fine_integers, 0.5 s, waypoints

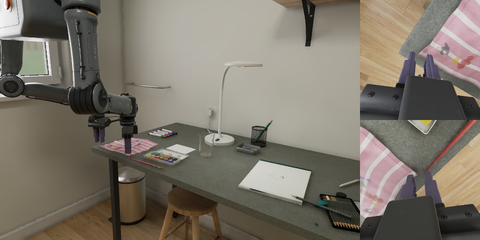R 310 -99 787, 0 1 -100, -64 -77 0, 20. L 310 126 787, 0 0 -100, 42 -91 0, 20. Base. Camera -408 -982 1199, 76 61 -23, 63 -78 1
30966,-9911,78728,-29508,10619,9,2040,30956,12592,78710,-30641,-6817,-35,1965,0,0,0

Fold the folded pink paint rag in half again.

31473,-10580,81791,-30689,6620,23,2840,33374,11292,82294,-30324,-8185,-41,2865,1,12,0
